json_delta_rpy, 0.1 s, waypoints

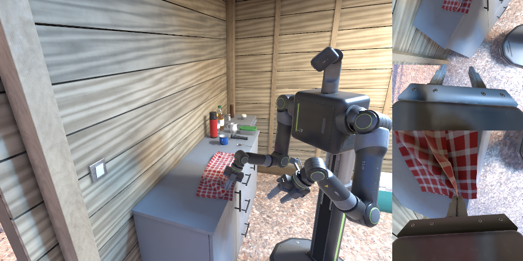R 509 -221 61, 42 -9 -90, -73 55 -40, 2. L 497 178 250, 32 -50 -81, -85 21 -47, 55. Camera 1047 769 830, -33 -88 -34, -93 37 -6

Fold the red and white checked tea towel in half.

{"right": {"position": {"x": 0.0, "y": 0.1, "z": 0.1}, "rotation": {"roll": -0.4, "pitch": 0.1, "yaw": 0.0}, "grip": 0.00}, "left": {"position": {"x": -0.1, "y": 0.2, "z": 0.0}, "rotation": {"roll": 0.1, "pitch": 0.0, "yaw": 0.0}}}
